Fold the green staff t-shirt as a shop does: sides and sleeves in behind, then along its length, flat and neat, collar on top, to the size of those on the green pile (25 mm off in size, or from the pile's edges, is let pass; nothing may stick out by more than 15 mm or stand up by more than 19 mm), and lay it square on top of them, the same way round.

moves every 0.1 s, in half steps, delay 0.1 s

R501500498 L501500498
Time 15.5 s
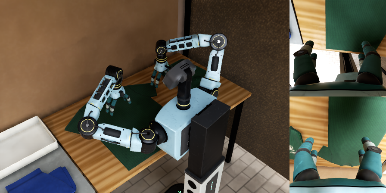C540 R512761602500600500430500429112t519434631i519566631m481566631r481434631e587696593 L451763548500600500570500571112t519566631i519434631m481434631r481566631e423740485

B500500502
B500499509
B499497518
B498495528
B498494537
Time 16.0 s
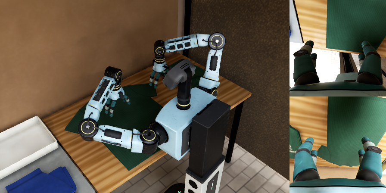C540 R508761601500600500433500426112t519434631i519566631m481566631r481434631e584696595 L449763544500600500567500574112t519566631i519434631m481434631r481566631e425740479

B498493545
R503498499 B498492553
B497491560
L503498499 B497490567
B497489572
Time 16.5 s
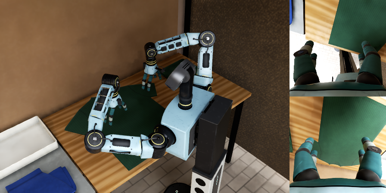C540 R494761594500600500449500414112t519434631i519566631m481566631r481434631e569696604 L447763527500600500551500586112t519566631i519434631m481434631r481566631e436740458

B497488577
B497487580
B497487583
B496487584
B496487584
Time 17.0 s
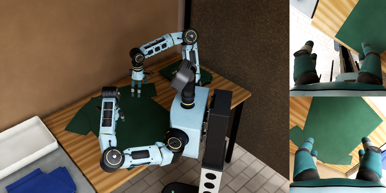C540 R475761580500600500476500403112t519434631i519566631m481566631r481434631e545696611 L451763502500600500524500597112t519566631i519434631m481434631r481566631e460740433

B496487584
B497487582
B497487579
B497488575
B497489571
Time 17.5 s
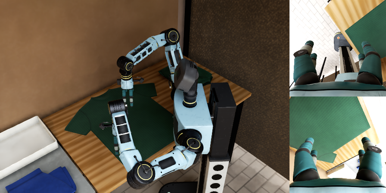C540 R462761561500600500506500400112t519434631i519566631m481566631r481434631e519696610 L461763479500600500494500600112t519566631i519434631m481434631r481566631e490740416

B497490565
B497491558
B498492550
B498493543
B498495534
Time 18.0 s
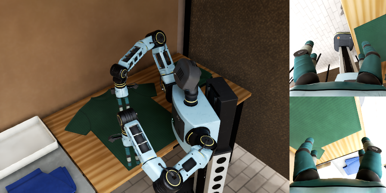C540 R456761544500600500527500404112t519434631i519566631m481566631r481434631e502696606 L473763464500600500473500596112t519566631i519434631m481434631r481566631e513740409

B499496525
B500498516
hold
hold
hold
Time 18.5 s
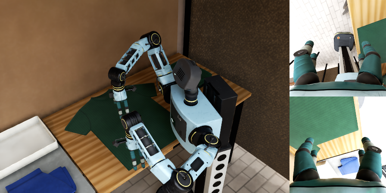C540 R455761541500600500531500405112t519434631i519566631m481566631r481434631e498696604 L475763462500600500469500595112t519566631i519434631m481434631r481566631e519740408

hold
hold
R502498501498500499500
R502498501495500498500
R502496501489500495500
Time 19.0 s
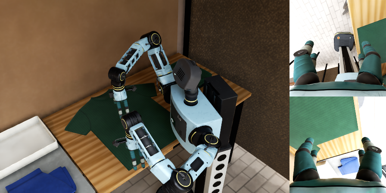C540 R455761541501600499531499405112t519434631i519566631m481566631r481434631e498696604 L475763462500600500469500595112t519566631i519434631m481434631r481566631e519740408

R504494502483500490500
R504492502475498487500e493522534
R503488503468498483500e494530543
R503486503458498481500e494538552
R501482503450498480500e493550560
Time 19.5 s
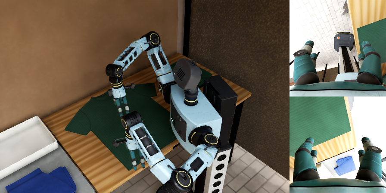C540 R456759541511597480531478407112t519434631i519566631m481566631r481434631e497701612 L475763462500600500469500595112t519566631i519434631m481434631r481566631e519740408

R501478503442496478500e492562567
R497472501435496478500e490574570
R494468504427496476500e490586570
R491462505418496477500e490600570
R487458510411496478500e492614567
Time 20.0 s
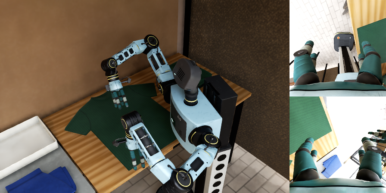C540 R455752540528569433524428435112t519434631i519566631m481566631r481434631e495718628 L475763462500600500469500595112t519566631i519434631m481434631r481566631e519740408

R481454513404498479500e491626559
R475452522398500478500e492642551
R466452527393504480500e494654539
R458458534389510479500e496664524
R451466541385514479500e499672506
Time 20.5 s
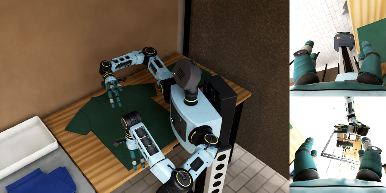C540 R449741544533507406512401496112t519434631i519566631m481566631r481434631e494748638 L475763462500600500469500595112t519566631i519434631m481434631r481566631e519740408

R444478547382518475500e500680485
R438492547381522473500e500684461
R431510541382526465500e502684437
R441508535381504442500e499674414
R472472533383438413500
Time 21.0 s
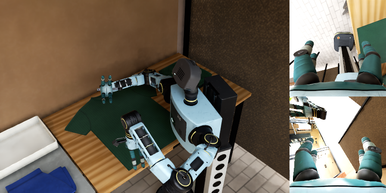C540 R434738554511427433495432573112t519434631i519566631m481566631r481434631e494785630 L475763462500600500469500595112t519566631i519434631m481434631r481566631e519740408

R504436539386362407500
R519420546389308424500
R512432547389284448500e464546425
R498454539387276469500e459534425
R473478525378280485500e456526421
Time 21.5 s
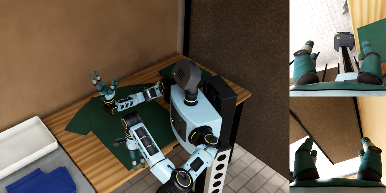C540 R433724566486403520401514497112t519434631i519566631m481566631r481434631e488801612 L475763462500600500469500595112t519566631i519434631m481434631r481566631e519740408

R415512532366322490500e444516409
R338554563362408471500e426500392
R289598594375490433500e414484374
R286632595392532393500e412466358
R319654561403534364500e418448349
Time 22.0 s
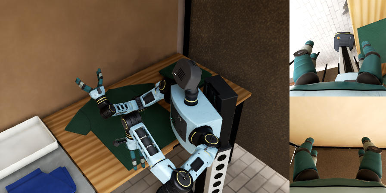C540 R401738580449455573417506445112t519434631i519566631m481566631r481434631e473801589 L475763462500600500469500595112t519566631i519434631m481434631r481566631e519740408

R375638534407516364500e435438352
R435600528412500388500e454440372
R478566534421490417500e472448396
R499558537428484435500e486456415
R504566526434480446500e492460424
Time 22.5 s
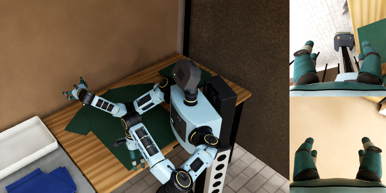C540 R384761588450544575432533435112t519434631i519566631m481566631r481434631e464790564 L475763462500600500469500595112t519566631i519434631m481434631r481566631e519740408

R503576508438476452500e496462430
R505580489444472458500e499466438
R508578473448468464500e503470444
R511574461455468469500e504472451
R512568455459468473500e506474457
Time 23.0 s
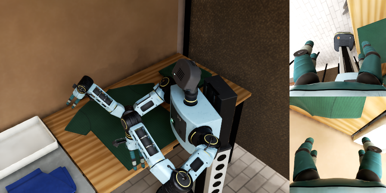C540 R385780583459584535459518410112t519434631i519566631m481566631r481434631e465783551 L475763462500600500469500595112t519566631i519434631m481434631r481566631e519740408

R510560452464470477500e506476463
R510552454469474482500e506478468
R510542458473478486500e505482474
R509534465481482489500e505486480
R507522475486486492500e504490486
